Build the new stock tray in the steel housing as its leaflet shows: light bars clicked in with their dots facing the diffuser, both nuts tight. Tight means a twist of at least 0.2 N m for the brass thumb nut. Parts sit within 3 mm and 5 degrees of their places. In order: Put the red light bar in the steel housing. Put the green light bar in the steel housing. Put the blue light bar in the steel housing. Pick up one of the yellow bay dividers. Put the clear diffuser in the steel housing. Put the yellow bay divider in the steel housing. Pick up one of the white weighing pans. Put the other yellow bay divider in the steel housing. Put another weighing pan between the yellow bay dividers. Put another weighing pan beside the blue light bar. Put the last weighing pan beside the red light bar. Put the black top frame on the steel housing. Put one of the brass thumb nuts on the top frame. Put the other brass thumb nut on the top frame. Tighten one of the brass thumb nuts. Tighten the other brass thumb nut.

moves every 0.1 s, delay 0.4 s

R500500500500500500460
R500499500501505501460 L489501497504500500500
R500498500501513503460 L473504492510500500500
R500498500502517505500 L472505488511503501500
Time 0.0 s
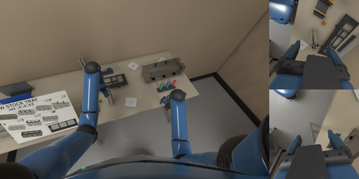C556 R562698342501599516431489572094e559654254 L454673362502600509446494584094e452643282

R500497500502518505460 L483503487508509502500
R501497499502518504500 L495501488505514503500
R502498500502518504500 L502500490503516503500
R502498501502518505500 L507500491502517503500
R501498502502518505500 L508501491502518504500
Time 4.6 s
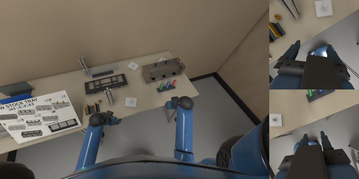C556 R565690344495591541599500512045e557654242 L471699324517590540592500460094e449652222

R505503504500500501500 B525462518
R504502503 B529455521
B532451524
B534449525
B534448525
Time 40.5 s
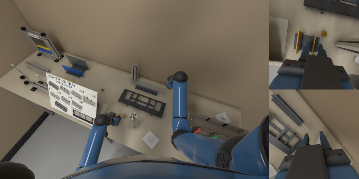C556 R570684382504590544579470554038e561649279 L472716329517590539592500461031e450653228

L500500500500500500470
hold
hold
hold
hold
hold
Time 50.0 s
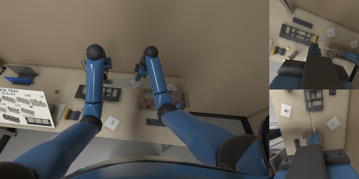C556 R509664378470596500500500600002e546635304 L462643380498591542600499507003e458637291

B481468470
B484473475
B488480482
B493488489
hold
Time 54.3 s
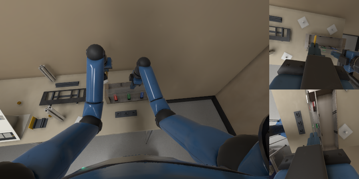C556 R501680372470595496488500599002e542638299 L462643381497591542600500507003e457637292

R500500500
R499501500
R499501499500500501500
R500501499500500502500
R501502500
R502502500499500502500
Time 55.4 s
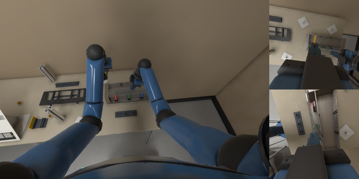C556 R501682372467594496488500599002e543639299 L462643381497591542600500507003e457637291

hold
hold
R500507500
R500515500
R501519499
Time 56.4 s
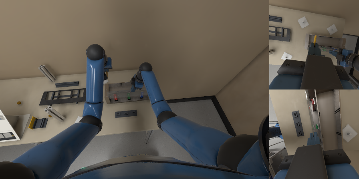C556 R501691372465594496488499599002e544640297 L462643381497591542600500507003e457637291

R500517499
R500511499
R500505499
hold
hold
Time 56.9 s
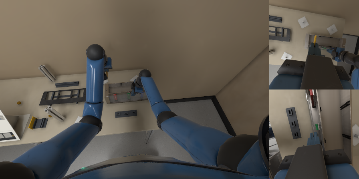C556 R501704372465594496488500599002e544639298 L462643381497591542600500507003e457637291

hold
R500501499499500500516
hold
hold
R500501499500500500500
hold
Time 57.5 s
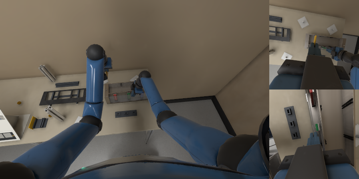C556 R501705372465594496488500599002e544639299 L462643381497591542600500507003e457637292

hold
hold
R505484501 L508519504500499500500
R511471501500501500500 L515539509
R512474497500505499500 L517545510501498500500
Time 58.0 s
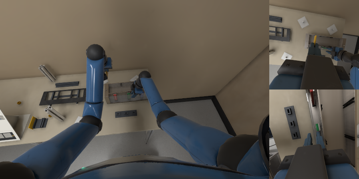C556 R501706372466594496488500599018e544639298 L462643381497591542600500507003e457637292

R510483493500509499500 L518545509501498500500
R508491492501513499500 L518545509501498500500
R506497491501516498500 L517546509
R505500490501518498500 L517546509500498500500
R505500489501518498500 L516544509
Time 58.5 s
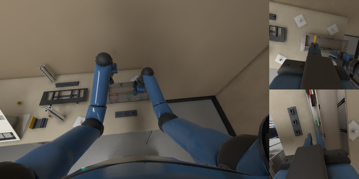C556 R506695370466594500498499600018e546642294 L470664386496591542600500510003e459639287

R506501490501518498500 L511537506501499499500
R507502491501518499500 L506527502
R507503491501517499500 L503516500
R508503492501517500500 L501507500500500500500
R508504493502518501500
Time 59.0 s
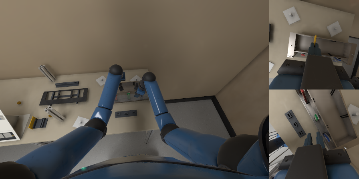C556 R509695365472595513532497595018e549648282 L477687390495590543599500513003e462639287

R509505494503518501500 L500500500
R509506495503517502500
R509507496503517502500
R510507497503518502500
R510507496503517502500
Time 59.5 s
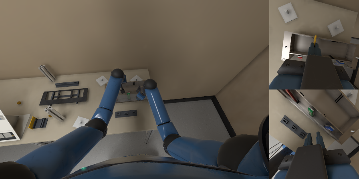C556 R514697361477594525562494578018e552651272 L478690390495590543599499513003e463639287

R510507496503517502500
R510507496503517502500
R507504497502512502500
R504502498501506501500
hold
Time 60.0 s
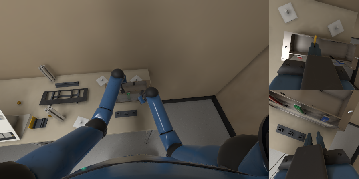C556 R519701359483592536583493555018e554653263 L478690390495590543599499513003e463639287

hold
hold
hold
hold
L501499499
R500500500
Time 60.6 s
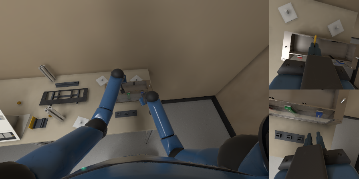C556 R521702359486591540589494545018e555653260 L478690390495590543599499513003e463639287

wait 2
L501506499
L501512499500500501500
L501512499
L501509500
L500507499
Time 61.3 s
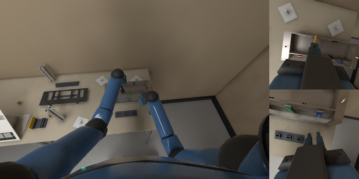C556 R521702359486591540589494545018e555653260 L478692390495590543599500513003e463639287

hold
hold
L499498499
L499490499
L500487500
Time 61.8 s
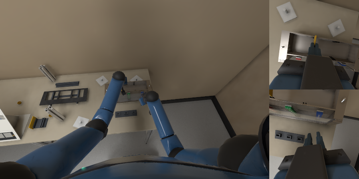C556 R521702359486591540589494545018e555653261 L479694391494589545599500513003e463639288

L500491499
L500496499
hold
hold
hold
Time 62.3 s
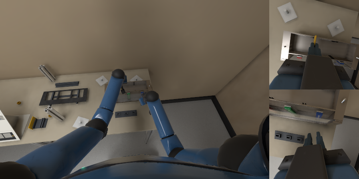C556 R521702358486591539589494545018e555653260 L479690390494590542599500513003e463639287

hold
hold
hold
hold
hold
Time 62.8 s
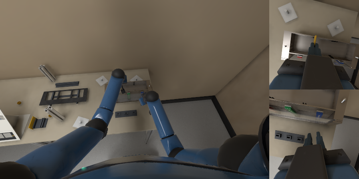C556 R521702359486591540589494545018e555653260 L479690390494590542599500513003e463639287

hold
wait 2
L500504500
L499509499501501500500
L499509500
L500506500
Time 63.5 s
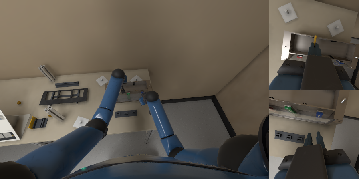C556 R521702359486591540589494545018e555653260 L479690390494590543599500513003e463639287

L501503501
hold
L499501500
L498502499
L498502498
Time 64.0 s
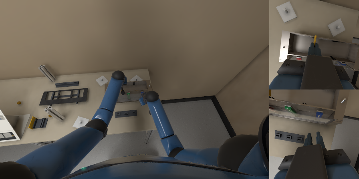C556 R521702359486591540589494545018e555653260 L479693391495590544599500512003e463639287

L499503497
L501503497
L502503498
L502504500498500500500
hold
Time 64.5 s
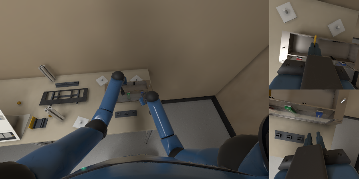C556 R521702359486591540589494545018e555653260 L478693390495589545599500512003e463639286

L500506500
L500507500
hold
hold
L500499500
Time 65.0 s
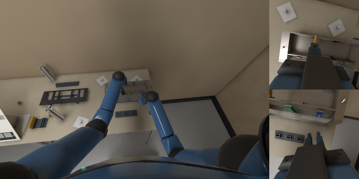C556 R521702359486591540589494545018e555653261 L479694391494589544599501512003e463639287

L500491499
L500488499
L500491500
hold
L500498499
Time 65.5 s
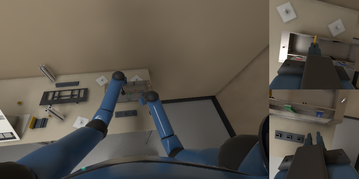C556 R521703358486591539589494545018e555653259 L479691390495590543599500512003e463639286

hold
hold
hold
hold
L500507500
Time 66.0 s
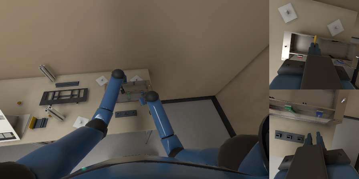C556 R521702359486591540589494545018e555653260 L478690390495590543599500512003e463639287

L500513500
L501509501
L501503502
L500502501
L499502500
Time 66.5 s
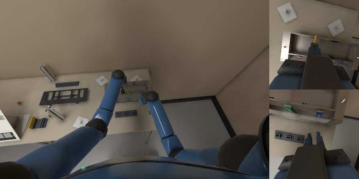C556 R521702359486591540589494545018e555653260 L478693390494590543599500512003e463639287

L498502500
L497503500
L497503499
L498503497
L499503497
L500503497
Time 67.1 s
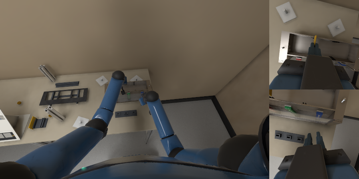C556 R521702359486591540589494545018e555653260 L478693391495590544599500512003e463639288

L501503497
L502504497
L502504498
L502504498
L502504500
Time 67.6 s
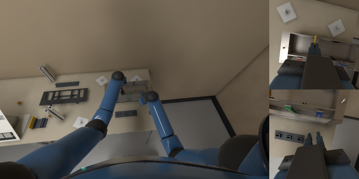C556 R521702359486591540589494545018e555653260 L478693390494589544599500512003e463639287

L501505501
L500507501
L499508500
L498508499
hold
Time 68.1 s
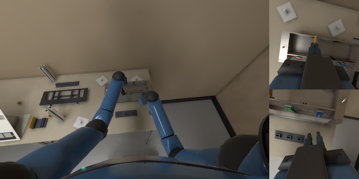C556 R521702359486591540589494545018e555653261 L479694391494589544599501512003e463639288

hold
hold
L499503499
L499499499
L500500498
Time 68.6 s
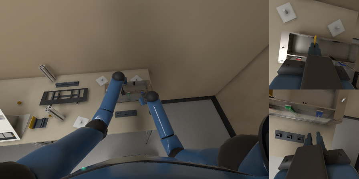C556 R521702359486591540589494545018e555653261 L478694391494589545599500512003e463639287

L500502498
L500505498
L500508498
L500508498
hold
